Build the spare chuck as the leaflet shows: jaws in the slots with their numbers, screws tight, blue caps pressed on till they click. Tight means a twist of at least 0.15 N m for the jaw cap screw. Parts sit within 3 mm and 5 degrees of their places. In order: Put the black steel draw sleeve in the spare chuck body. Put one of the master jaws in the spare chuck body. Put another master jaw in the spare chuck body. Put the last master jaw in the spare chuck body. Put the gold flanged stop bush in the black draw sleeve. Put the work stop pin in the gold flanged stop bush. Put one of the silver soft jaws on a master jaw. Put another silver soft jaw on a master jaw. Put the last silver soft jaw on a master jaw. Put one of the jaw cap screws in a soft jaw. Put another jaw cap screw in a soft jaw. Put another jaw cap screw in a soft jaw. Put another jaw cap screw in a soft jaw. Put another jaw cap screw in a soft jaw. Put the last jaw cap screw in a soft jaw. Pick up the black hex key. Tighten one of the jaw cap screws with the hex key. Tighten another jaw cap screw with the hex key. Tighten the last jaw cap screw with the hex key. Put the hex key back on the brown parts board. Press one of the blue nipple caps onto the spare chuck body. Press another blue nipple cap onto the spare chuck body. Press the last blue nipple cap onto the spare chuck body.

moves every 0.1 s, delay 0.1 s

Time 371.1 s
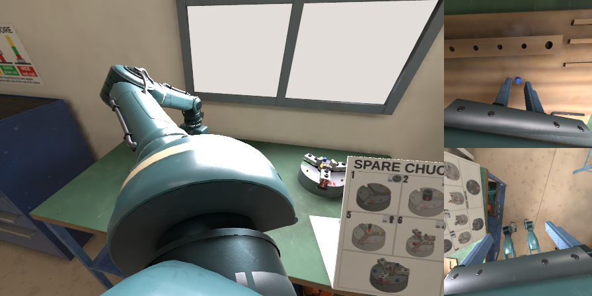C534 R615543228500600500517500401110e591521165 L474617411500600500587500451028e452529346 E580534

L500508500
hold
L500500500
hold
L499500500500500500480
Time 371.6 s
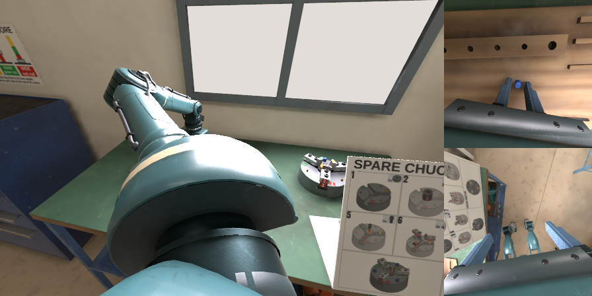C534 R615543228500600500517500401110e591521165 L474619411500600500587500451028e452530347 E580534

hold
L500500500
hold
L501499500
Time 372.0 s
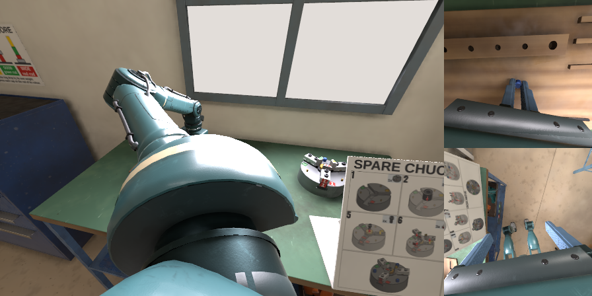C534 R615543228500600500517500401110e591521165 L474619411500600500587500452013e452530347 E580534

L501492500
L504484499
L517477493
L533475487
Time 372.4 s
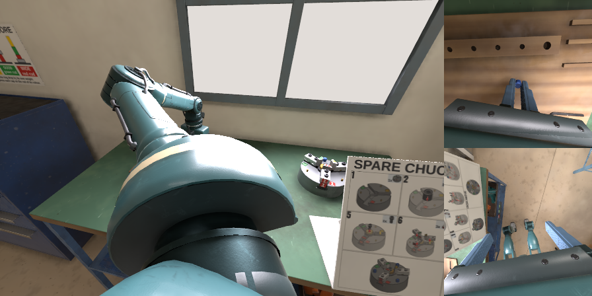C534 R615543228500600500517500401110e591521165 L480611409500600500588500452013e452527345 E580534

L547480482
L554486479
L556490478e510498506
L557490478e513502509
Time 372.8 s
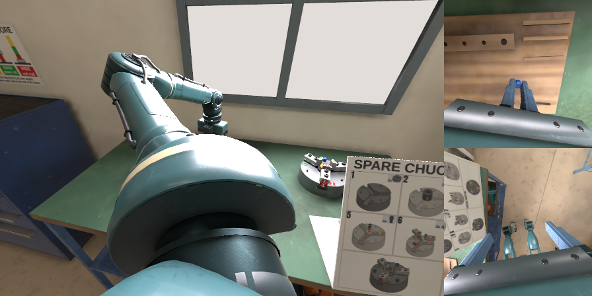C534 R615543228500600500517500401110e591521165 L500605401499600500588501452013e455523346 E580534

L557490478e516505512
L556490478
L556490478
L557491478
